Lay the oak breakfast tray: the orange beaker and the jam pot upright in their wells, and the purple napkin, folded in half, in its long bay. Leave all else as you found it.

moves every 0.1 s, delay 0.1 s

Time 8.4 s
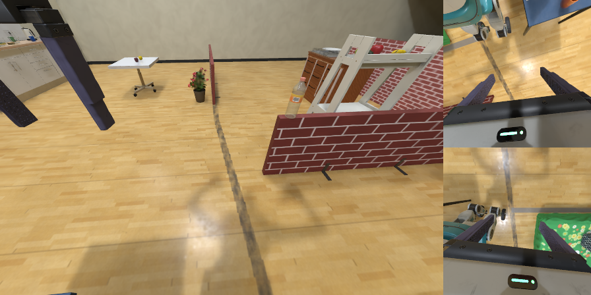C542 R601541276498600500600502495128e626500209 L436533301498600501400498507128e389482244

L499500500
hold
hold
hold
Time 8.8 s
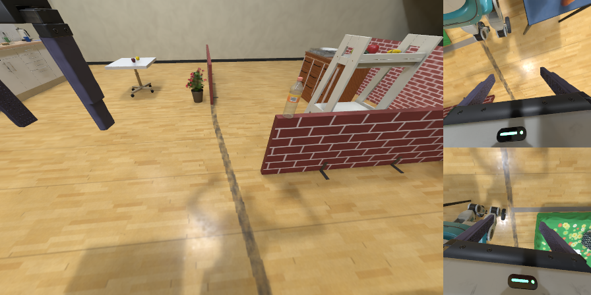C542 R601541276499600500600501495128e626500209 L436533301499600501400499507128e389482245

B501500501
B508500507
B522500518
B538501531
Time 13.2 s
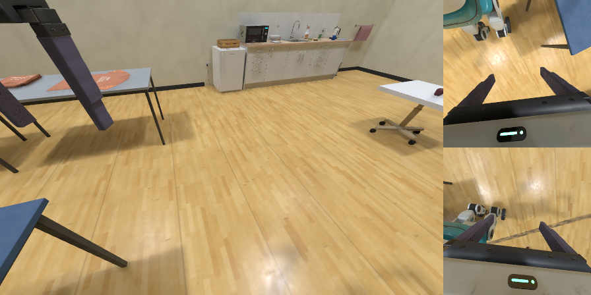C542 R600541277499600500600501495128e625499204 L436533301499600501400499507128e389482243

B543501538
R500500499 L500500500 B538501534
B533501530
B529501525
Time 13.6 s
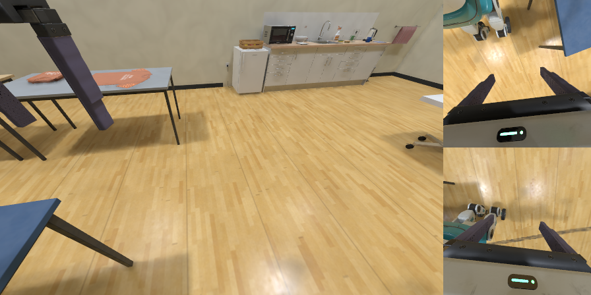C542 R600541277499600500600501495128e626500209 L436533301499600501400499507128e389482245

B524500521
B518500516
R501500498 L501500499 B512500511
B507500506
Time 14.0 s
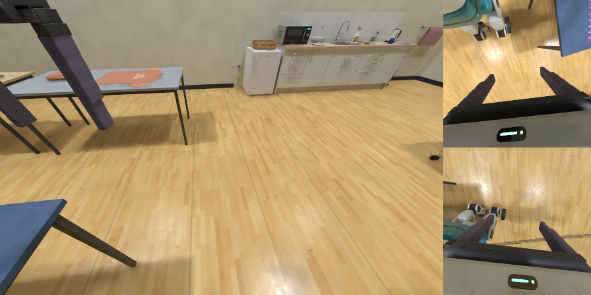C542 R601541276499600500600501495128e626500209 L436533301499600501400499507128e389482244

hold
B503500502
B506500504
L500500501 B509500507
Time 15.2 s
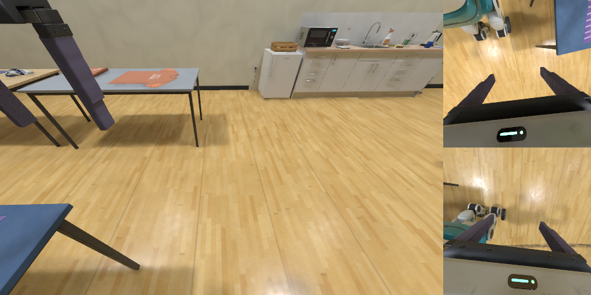C542 R601541276499600500600501495128e626500206 L436533301499600502400499507128e389482244

B538501527
B541501529
B544501531
B546502533
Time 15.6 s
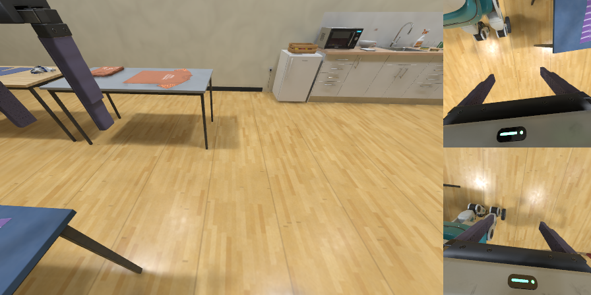C542 R600541276499600500600501495128e626500205 L436533301499600502400499507128e389482244

B549502535
B552502537
B554502539
B556502541
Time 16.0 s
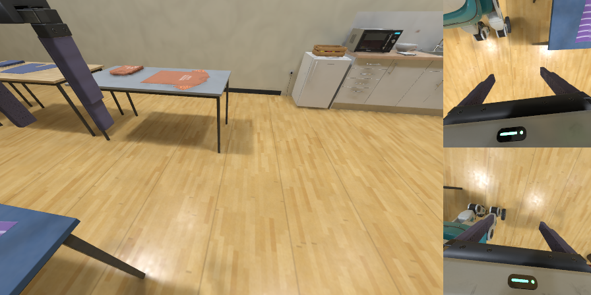C542 R600541276499600500600501495128e626500209 L436533301499600502400499507128e389482245

B559502542
R499500501 B561502543
B563503545
B564503546
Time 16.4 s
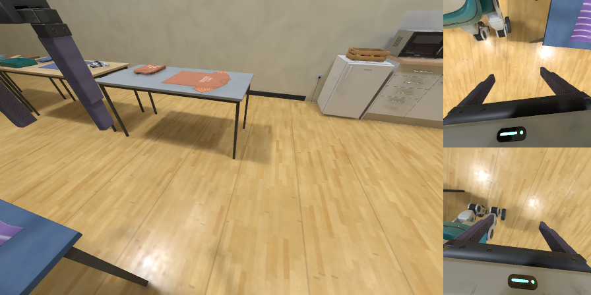C542 R600541277498600500600502495128e626500209 L436533301499600502400499507128e388482245

B566503547
L499500500 B568503549
B570503550
B571503551
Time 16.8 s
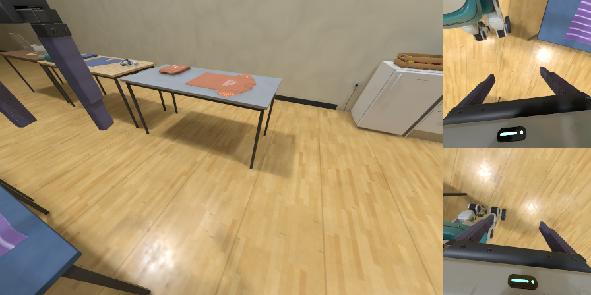C542 R600541277498600500600501495128e625500203 L436533301499600502400499507128e389482243

B572503551
B572504552
B573504553
B575504553
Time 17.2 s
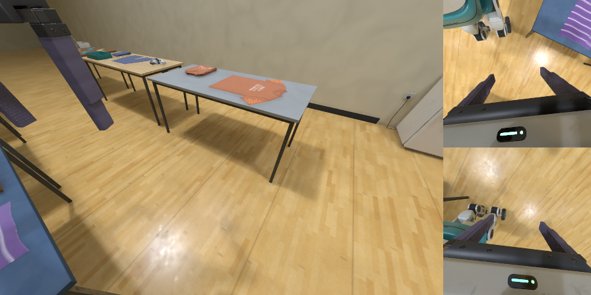C542 R600541277498600500600502495128e625500203 L436533301499600502400499507128e389482243

B575503554
B575503554
B576504554
B576504554
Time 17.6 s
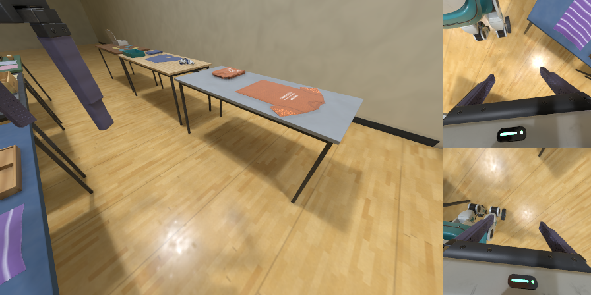C542 R600541277498600500600502495128e625500203 L436533301499600502400499507128e389482243

B576504554
B576504554
B575504554
B574503554
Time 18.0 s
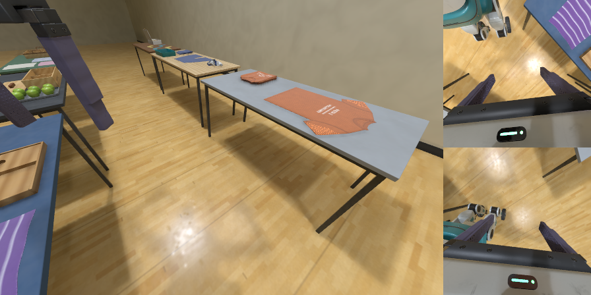C542 R600541277498600500600502495128e625500203 L436533301499600502400499507128e389482243

B574503553
B574504553
B573504552
B571503551
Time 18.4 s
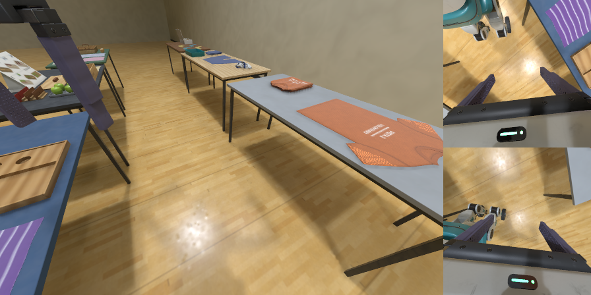C542 R600541277498600500600502495128e625500203 L436533301499600502400499507128e389482243

B570503550
B569503549
B568503548
B566503547
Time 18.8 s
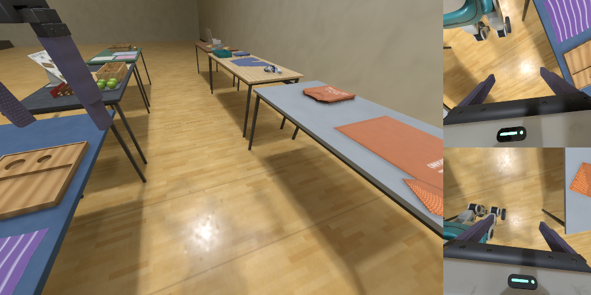C542 R600541277499600500600501495128e625500203 L436533301499600502400499507128e389482243

B564503546
B562502545
B560502543
B558502541
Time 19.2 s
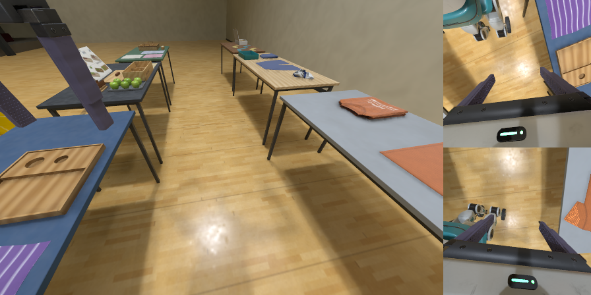C542 R600541277499600500600501495128e626500209 L436533301499600501400499507128e389482245

B555502540
B553502538
B551502536
B549502535
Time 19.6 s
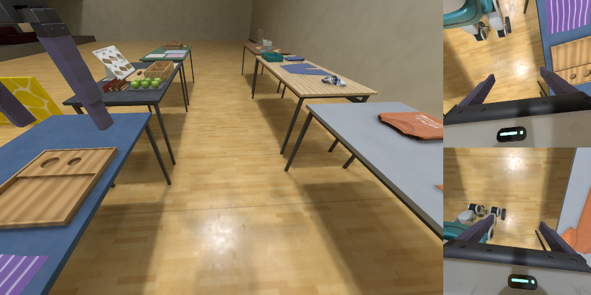C542 R600541277499600500600501495128e626500209 L436533301499600502400499507128e389482245

B546501533
B543501531
B540501529
B537501526
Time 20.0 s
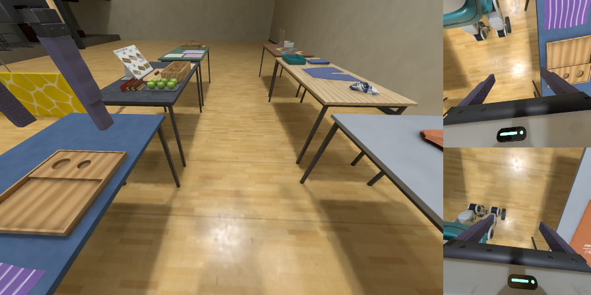C542 R600541277499600500600501495128e626500209 L436533301499600501400499507128e389482245

R500500499 L500500500 B534501524
B531501522
B528500520
B524500518
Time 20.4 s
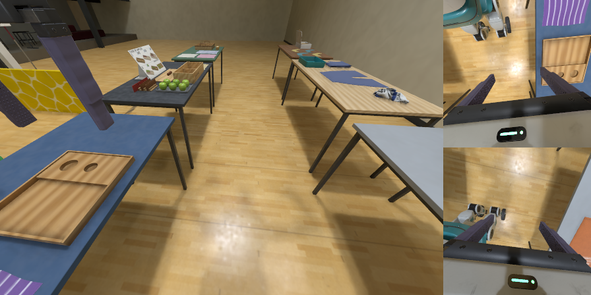C542 R600541276499600500600501495128e626500207 L436533301499600501400499507128e389482244

L501500500 B521500516
R500499499 B518500513
B515500510
B512500508
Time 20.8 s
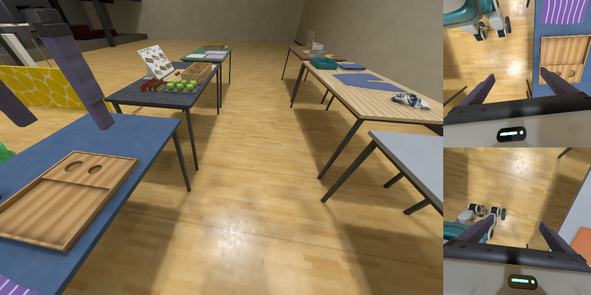C542 R600541276499600500600501495128e626500209 L436533301499600501400499507128e389482245

B508500506
B505500503
hold
hold
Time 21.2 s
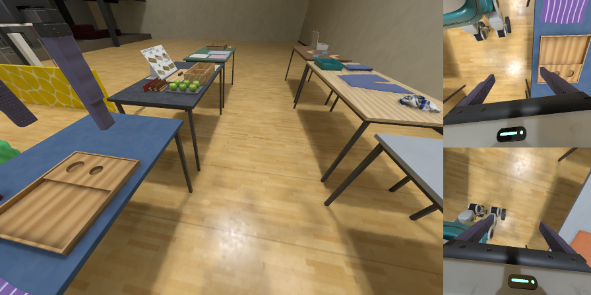C542 R601541276499600500600501495128e626500209 L436533301499600501400499507128e389482245

hold
L492503493499502500470
L482507486498503500500
L471513477496505500500
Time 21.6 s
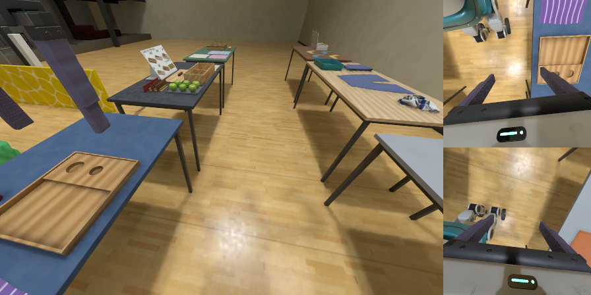C542 R600541276498600500600502495128e626500209 L434534299499600500400499509128e388483244

L462517470495507501500
L456519466494508501500
L454520464493508502500e474533473
L455519464493509502500e482526467
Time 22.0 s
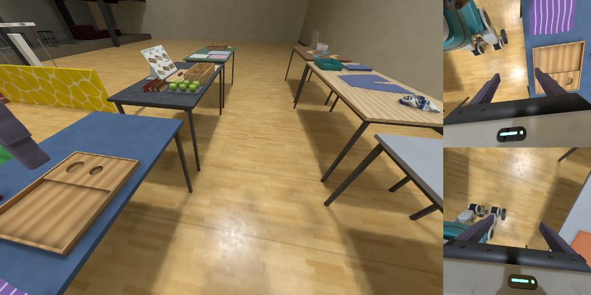C542 R601541276498600500600502495128e626500209 L417542286498600494402500519098e375496237

L458517464494509503500e487523466
L460516466494508503500e494515463
L461515468494507503500e502505459
L459515468494507503500e510495454
